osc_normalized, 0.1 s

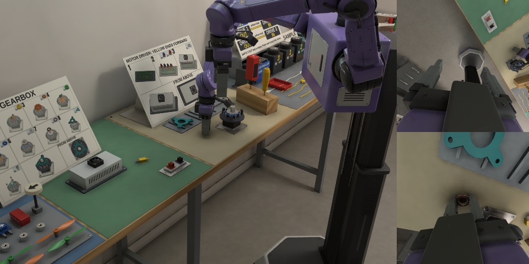R 489 -146 15, 0 0 -100, -19 -98 0, 31. L 481 251 373, 0 0 -100, 0 -100 0, 94. Base. Camera 607 1484 895, -5 -88 -48, -100 4 2

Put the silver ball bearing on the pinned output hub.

[0.000, 0.001, 0.064, 0.000, 0.000, 0.000, 1.00, 0.000, 0.000, 0.000, 0.000, 0.000, 0.000, -1.00, 0.000, 0.000, 0.000]
